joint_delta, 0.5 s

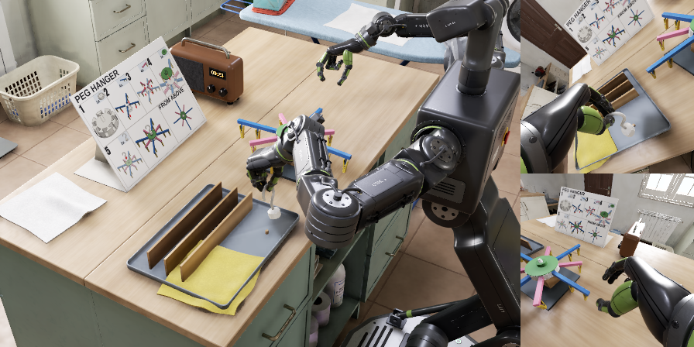R joints 89 80 -90 109 -78 40 -156, 482 -276 171, 0 50 -86, 98 15 9, 38, tips 15 20 124, 24 73 125, 7 74 125, -9 40 66, -21 39 60. L joints 123 77 -117 137 65 -70 65, 398 273 165, 0 0 -100, -100 -1 0, 1, tips 15 -39 124, 23 -54 126, 6 -56 125, -10 -43 56, -22 -42 51. Torso joints 429. Base. Camera -228 1393 1162, 40 -69 -60, -87 -50 0

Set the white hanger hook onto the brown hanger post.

R500500500500500500501501t500500500i500500500m500500500r500500500l500500499 L545370580478583396633499t502485495i499509496m500508496r500500500l500500500 B500500500
